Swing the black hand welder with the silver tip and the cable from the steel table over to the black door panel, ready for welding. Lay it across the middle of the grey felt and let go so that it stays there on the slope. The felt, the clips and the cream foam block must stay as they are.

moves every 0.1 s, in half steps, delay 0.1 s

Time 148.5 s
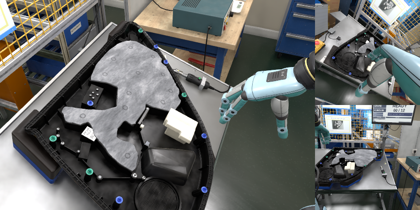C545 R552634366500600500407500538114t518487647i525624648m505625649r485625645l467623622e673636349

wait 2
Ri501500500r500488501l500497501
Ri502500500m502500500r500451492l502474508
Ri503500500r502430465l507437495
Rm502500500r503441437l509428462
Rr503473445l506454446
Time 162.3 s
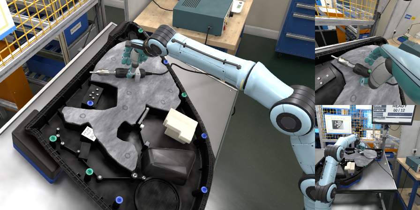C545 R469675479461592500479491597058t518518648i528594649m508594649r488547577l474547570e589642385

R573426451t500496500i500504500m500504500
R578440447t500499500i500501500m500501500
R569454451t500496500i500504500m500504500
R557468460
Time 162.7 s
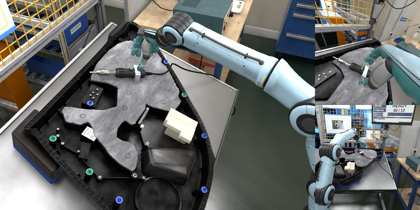C545 R482662471461592500480491597064t518515648i528597649m508597649r488548578l474547571e601636377

R536482474
hold
hold
hold
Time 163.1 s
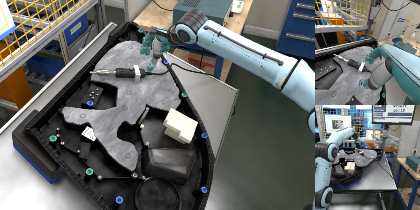C545 R487659467461592500479491597069t518512648i528599649m508599649r488548578l474547571e605634374

R500498500
hold
hold
hold
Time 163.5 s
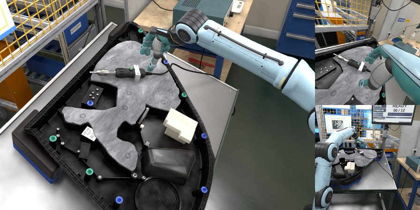C545 R487659466461592500479491597069t518512648i528599649m508599649r488548578l474547571e605634374

hold
hold
hold
hold
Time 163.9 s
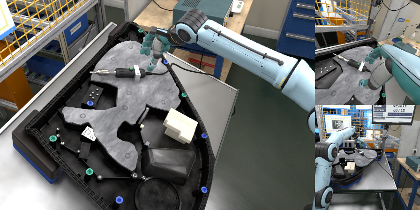C545 R487659466461592500479491597069t518512648i528599649m508599649r488548578l474547571e605634374

done
